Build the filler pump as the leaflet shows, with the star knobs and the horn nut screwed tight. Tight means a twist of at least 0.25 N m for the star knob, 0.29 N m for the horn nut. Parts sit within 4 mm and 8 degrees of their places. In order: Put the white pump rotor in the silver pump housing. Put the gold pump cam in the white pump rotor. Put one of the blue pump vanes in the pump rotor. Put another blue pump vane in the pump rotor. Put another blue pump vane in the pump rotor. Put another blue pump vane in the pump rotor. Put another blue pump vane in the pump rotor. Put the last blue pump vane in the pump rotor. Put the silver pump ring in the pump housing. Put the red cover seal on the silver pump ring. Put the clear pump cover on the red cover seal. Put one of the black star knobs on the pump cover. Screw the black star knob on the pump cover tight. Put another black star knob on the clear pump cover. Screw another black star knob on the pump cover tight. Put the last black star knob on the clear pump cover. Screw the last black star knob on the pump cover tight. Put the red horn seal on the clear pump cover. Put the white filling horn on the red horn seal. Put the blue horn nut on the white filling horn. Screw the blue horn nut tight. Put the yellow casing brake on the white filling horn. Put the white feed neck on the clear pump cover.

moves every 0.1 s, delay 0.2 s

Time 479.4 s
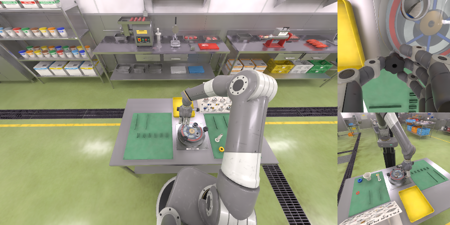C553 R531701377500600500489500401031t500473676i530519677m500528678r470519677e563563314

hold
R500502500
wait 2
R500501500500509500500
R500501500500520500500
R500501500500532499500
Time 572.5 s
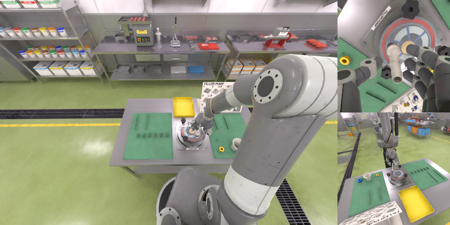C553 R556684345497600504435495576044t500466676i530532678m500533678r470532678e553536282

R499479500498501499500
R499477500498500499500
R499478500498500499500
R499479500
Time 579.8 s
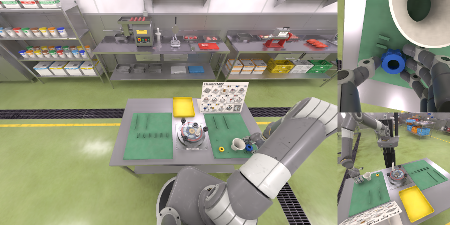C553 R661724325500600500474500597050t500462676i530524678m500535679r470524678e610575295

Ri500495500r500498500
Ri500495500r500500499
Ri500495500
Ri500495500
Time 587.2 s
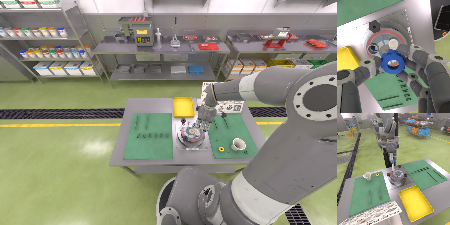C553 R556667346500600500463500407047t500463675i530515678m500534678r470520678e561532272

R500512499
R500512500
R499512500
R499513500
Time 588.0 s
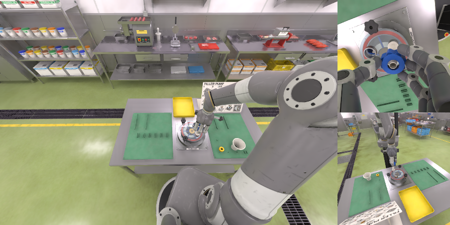C553 R556677346500600500463500407047t500463675i530515678m500534678r470520678e564536279

R500508500
R500506500
hold
hold
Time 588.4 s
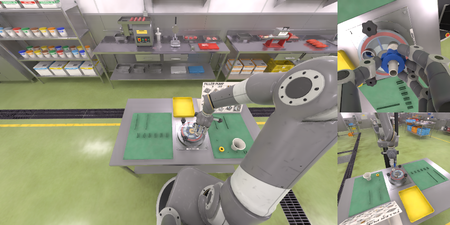C553 R556682346500600500463500407047t500463675i530515678m500534678r470520678e565538282

R500500500
hold
hold
hold
R500501500
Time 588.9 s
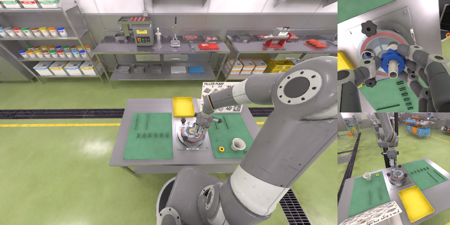C553 R556682346500600500463500407047t500463675i530515678m500534678r470520678e565538282

R500502500
R500503500
R500503499m500493499r500493498
R500504500
R500505500
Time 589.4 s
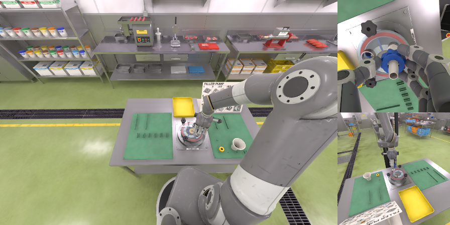C553 R556683346500600500463500407047t500464675i530515678m500534678r470520678e565538283

R500505500
R500506500
hold
hold
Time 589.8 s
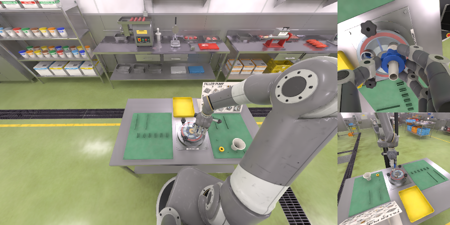C553 R556684347500600500463500407046t500463675i530514677m500533678r470520678e566538284

R500505499
hold
R500504499
R500503499t500511498i500497499r500493497
R500502499
R500501499
hold
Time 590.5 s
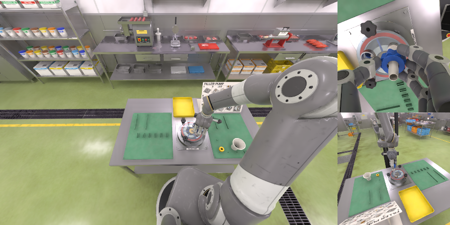C553 R556684346500600500463500407046t500463675i530514677m500533678r470519677e565538283

R501500499
hold
R500500500
hold
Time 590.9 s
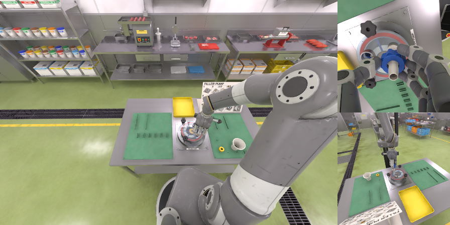C553 R556683346500600500463500407047t500463675i530514677m500533678r470519677e566538283

hold
hold
hold
hold
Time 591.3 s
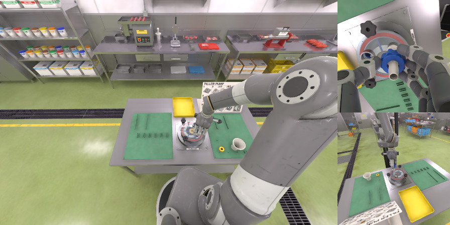C553 R556683346500600500463500407047t500463675i530514677m500533678r470519677e566538283

hold
hold
hold
hold
hold
R501501500i500498500m500493498
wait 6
R500502499
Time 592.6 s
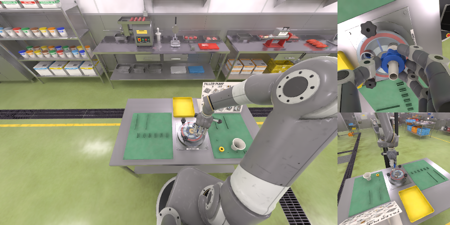C553 R556683346500600500463500407047t500463675i530515678m500533678r470519677e566538283

hold
hold
R499503499
hold
R500503499500500500500
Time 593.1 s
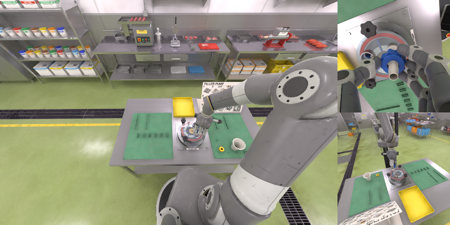C553 R556684346500600500463500407046t500463675i530514678m500533678r470519677e566538283

R500503499
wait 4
R500502499
R500501500
R500500500
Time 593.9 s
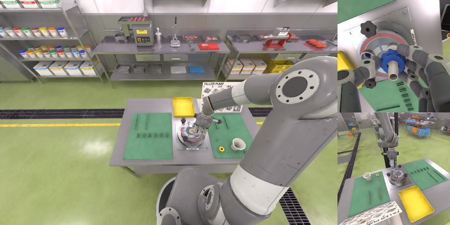C553 R556683346501600500463500407046t500463675i530514678m500533678r470519677e565538283

R500499500
R501498500
R501497500
Rt500507499i500499500m500495499r500496499
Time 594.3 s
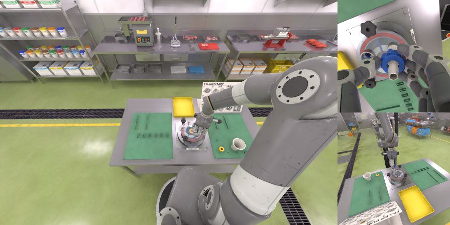C553 R556683346500600500463500407047t500463675i530515678m500533678r470519677e565538283

hold
R500499500
hold
hold
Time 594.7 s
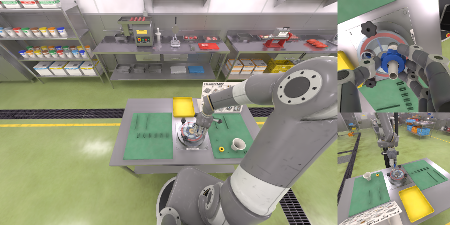C553 R556682346500600500463500407047t500463676i530515678m500533678r470520677e565538282

hold
hold
R499500499
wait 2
R500501500
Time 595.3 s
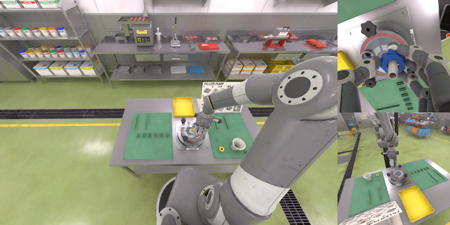C553 R556682346500600500463500407047t500463676i530515678m500533678r470520677e565537282

Re496499501
hold
hold
R500501500
hold
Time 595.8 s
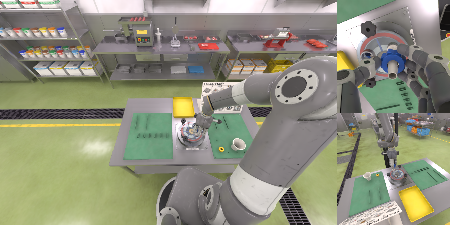C553 R556683346500600500463500407047t500463676i530515678m500533678r470520677e564537282

hold
hold
hold
hold
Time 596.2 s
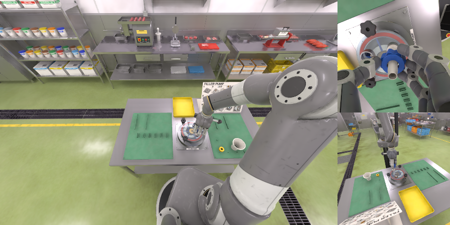C553 R556683346500600500463500407047t500463676i530515678m500533678r470520677e564538283

R500500499
R500501499
hold
R500502500
hold
R500502500t500509498i500498499
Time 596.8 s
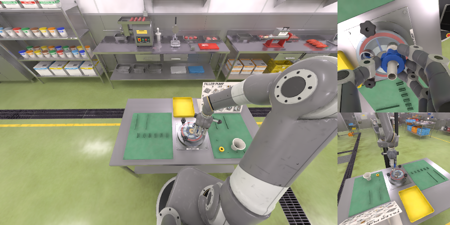C553 R556683346500600500463500407047t500463676i530515678m500533678r470520677e564538283

R500503500t500510498i500497499r500495498
Rt500511498m500494499r500494498
R501503500m500493499
hold
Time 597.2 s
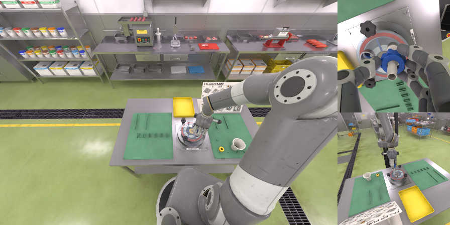C553 R556684346500600500463500407047t500463675i530515678m500534678r470520677e564538283

hold
hold
R500502499500500500500
R500501499501500500500
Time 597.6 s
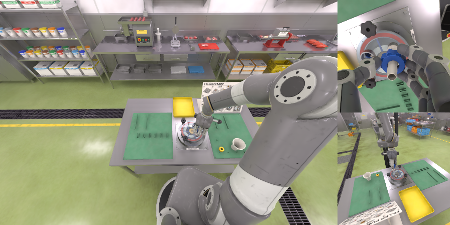C553 R556684346500600500463501407047t500463675i530515678m500534678r470520677e564538283

R500501499502500499500
R499500499503500499500
R499500499504500499500
R500500499505500499500
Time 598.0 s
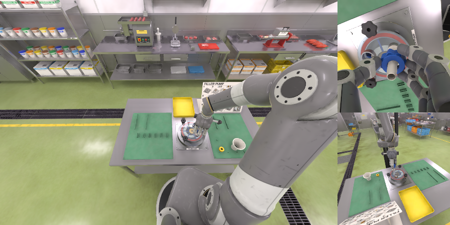C553 R556683346502600503463504407047t500463676i530515678m500534678r470520677e563537281

R500500499504500499500
R500500499503500498500
hold
R500500500501500500500
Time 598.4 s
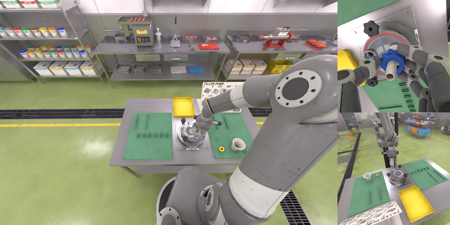C553 R556683345504599509463510408047t500463676i530515678m500534678r470520677e561535279

R500500501501500500500
R501500501
hold
R500500501
